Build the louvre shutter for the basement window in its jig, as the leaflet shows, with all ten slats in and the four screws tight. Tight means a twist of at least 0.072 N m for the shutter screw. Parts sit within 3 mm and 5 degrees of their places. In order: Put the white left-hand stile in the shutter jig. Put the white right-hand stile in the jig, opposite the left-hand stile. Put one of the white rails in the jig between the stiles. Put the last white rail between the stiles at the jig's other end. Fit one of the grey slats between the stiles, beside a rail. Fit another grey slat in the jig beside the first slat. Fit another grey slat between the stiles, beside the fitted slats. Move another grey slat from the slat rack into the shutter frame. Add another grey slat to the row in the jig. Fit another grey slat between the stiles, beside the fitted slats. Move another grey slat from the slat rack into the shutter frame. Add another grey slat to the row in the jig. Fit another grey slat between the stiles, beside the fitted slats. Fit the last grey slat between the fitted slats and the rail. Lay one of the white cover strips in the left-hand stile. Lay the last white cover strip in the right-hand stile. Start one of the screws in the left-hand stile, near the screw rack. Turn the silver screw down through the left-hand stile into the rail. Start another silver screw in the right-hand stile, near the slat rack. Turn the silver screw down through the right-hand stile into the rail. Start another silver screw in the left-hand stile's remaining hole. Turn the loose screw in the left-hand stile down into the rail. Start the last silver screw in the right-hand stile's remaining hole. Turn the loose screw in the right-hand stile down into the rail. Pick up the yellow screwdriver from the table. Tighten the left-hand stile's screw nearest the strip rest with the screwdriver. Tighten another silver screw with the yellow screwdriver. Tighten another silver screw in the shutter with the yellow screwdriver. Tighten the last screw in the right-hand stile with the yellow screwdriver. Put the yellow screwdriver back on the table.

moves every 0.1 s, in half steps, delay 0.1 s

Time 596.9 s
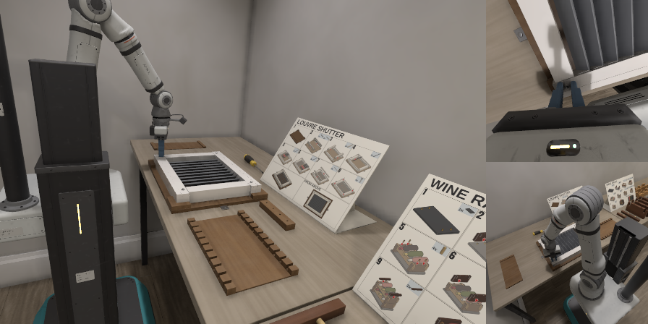C518 R423590536500600500530500405015e382460492

R500500500500386500500
R500500500500386500500
R500498500500386500500
R500500500500386500500
R500500500500386500500
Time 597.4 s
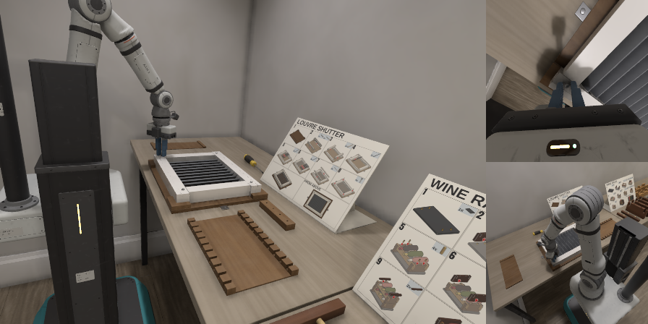C518 R424590536500600500597500476015e382460492

R500500500500386498500
R500500502502386498500
R500500500502386500500
R500500500500386500500
R500500500500384500500
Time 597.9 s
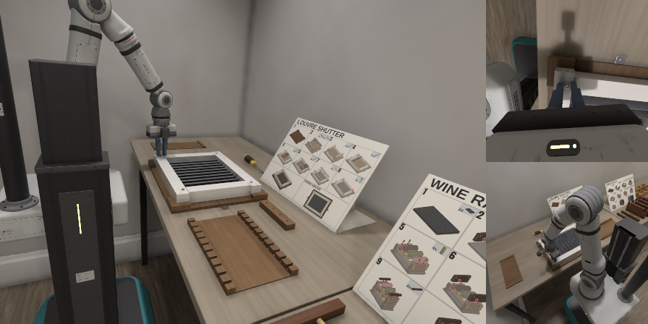C518 R424590537500600501571499570015e382460492

R500500500500384500500
R500498500500386500500
R500498500500390498500
R500500500502408498500
R500500498500434500500
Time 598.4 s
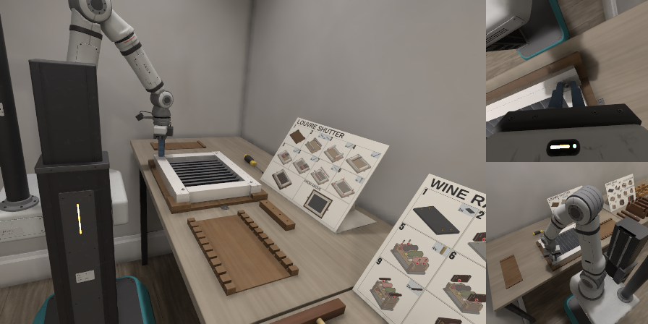C518 R424590537500600500478500597015e382460492

R500500500500464500500
hold
R500500500
R500500498500500500485
R500500500
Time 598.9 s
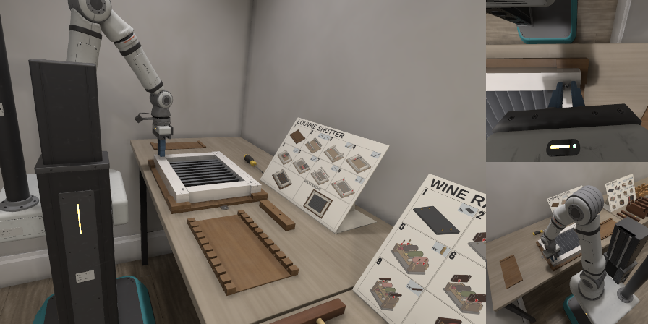C518 R423590537500600500448500586015e382460492

hold
hold
hold
hold
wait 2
R500500500500524500500
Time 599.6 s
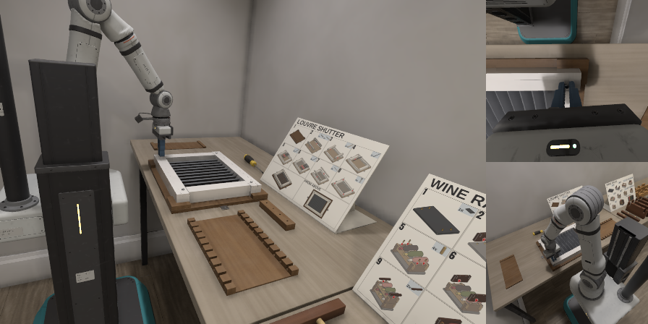C518 R423590537500600500448500586008e382460492

R500500500500550500500
R500500500500578502500
R500500500500600502500
R500500500500612500500
R500500500500614500500
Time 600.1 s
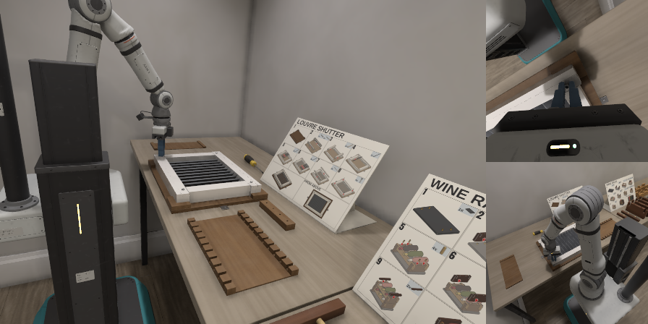C518 R424590537499600501507499600008e382460492

R500500500500614500500
R500500500498614502500
R500500500498614500500
R500500498500614500500
R500500498500614500500
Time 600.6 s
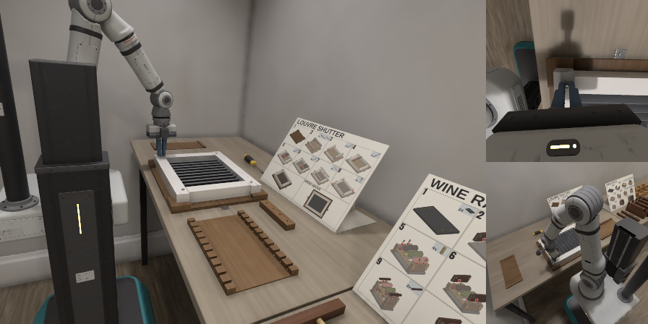C518 R424590537500600500584500555008e382460492

R500498498500614502500
R500500500500614502500
R500498500500614500500
R500498500500614500500
R500498500500616502500
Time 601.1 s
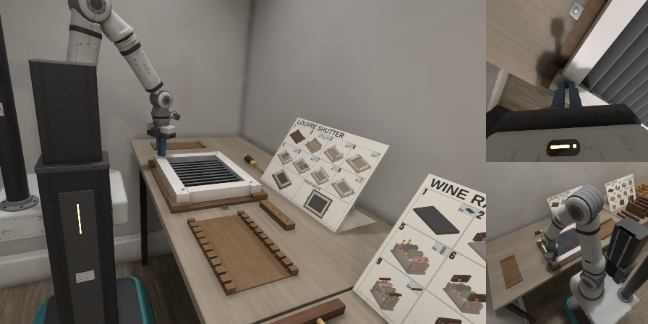C518 R424590536501600501586500448008e382460492

R500498500500616502500
R500498500500614502500
R500498500500614500500
R500498500500614500500
R500498500500614500500
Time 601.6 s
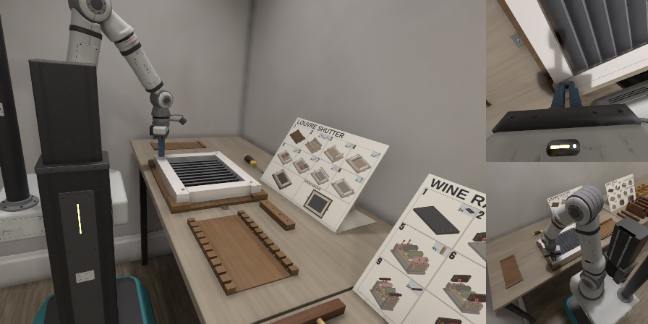C518 R423590536500600500500500400008e382460492

R500498500500614502500
R500498500500614502500
R500498500500614500500
R500498500500614500500
R498498500500614500500
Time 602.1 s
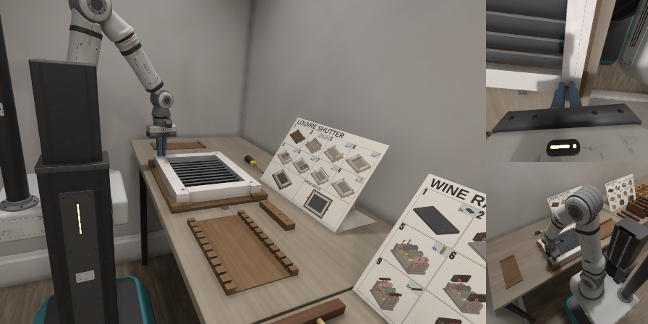C518 R423590536500600500415500447008e382460492

R500498500500614500500
R500498502500610500500
R500498502500592500500
R500498500500568500500
R500498500500538500500
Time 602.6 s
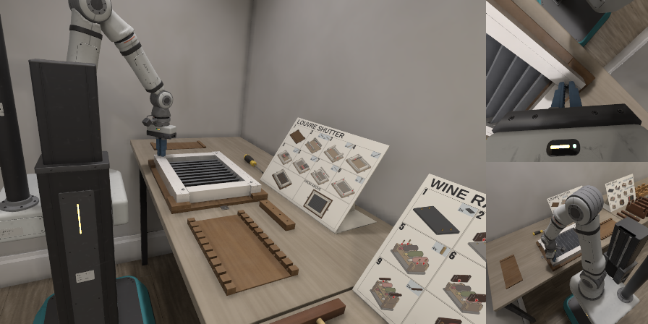C518 R423590537500600500407500536008e382460492

hold
hold
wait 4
R500496500
hold
hold
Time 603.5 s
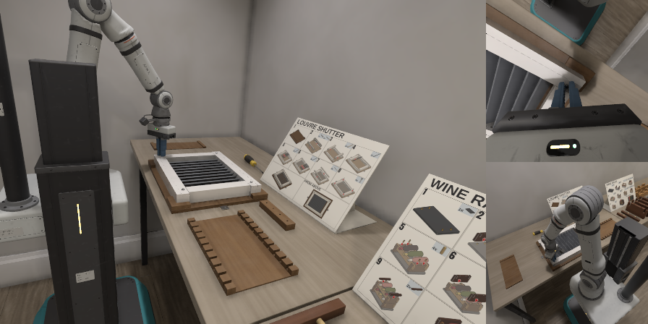C518 R423590537500600500411500546008e382460492

hold
R500498500500500500514
R500498500500500500507
hold
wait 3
R500502500500488500500
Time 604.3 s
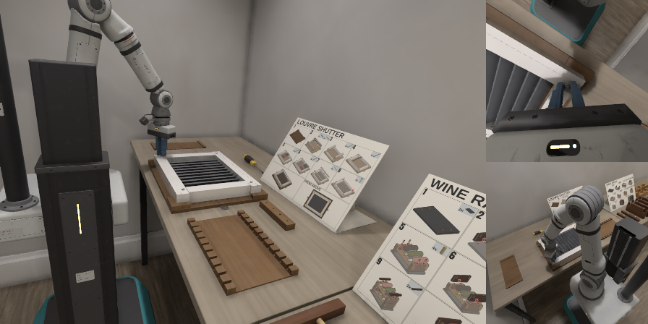C518 R423589537500600500411500546015e382460492

R500502500500466500500
R500500500500438500500
R500500500500410500500
R500500500500392500500
R500500500500386500500
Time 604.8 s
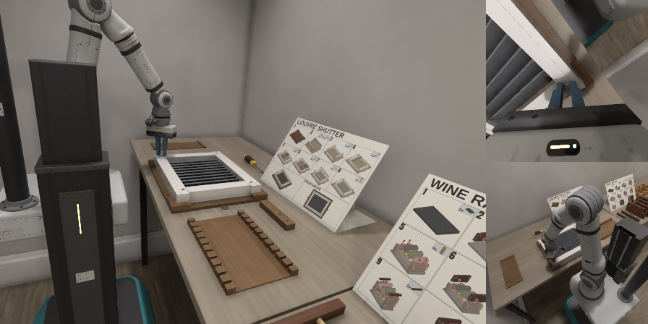C518 R423590537500600500400500506015e382460492

R500498500500386500500
R500498500500386500500
R500500500500386500500
R500500500500386500500
R500500500500386500500
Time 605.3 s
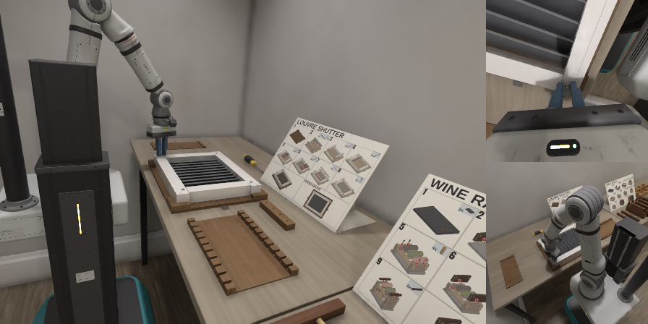C518 R423590536500600500442500418015e382460492

R500500500500386500500
R500500500500386500500
R500500500500386500500
R500500500502386500500
R500500500502386500500
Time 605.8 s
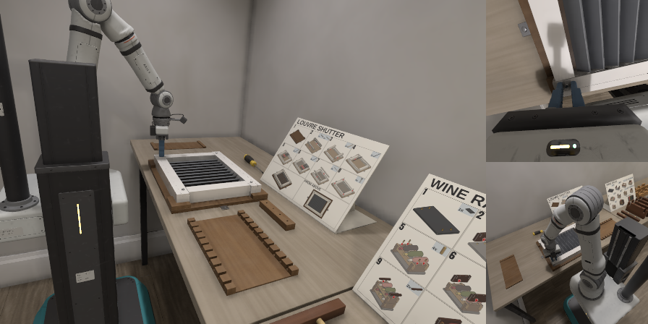C518 R424590536500600500540500408015e382460492

R500500500500386500500
R500500500500386498500
R500500500500386498500
R500498500500386500500
R500498500500386500500
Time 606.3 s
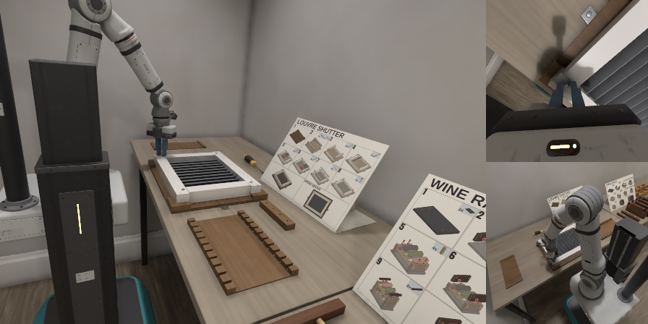C518 R424590536500600501599500486015e382460492

R500500500500386500500
R500500498500384498500
R500500500500384498500
R500500500500386500500
R500500500500386500500
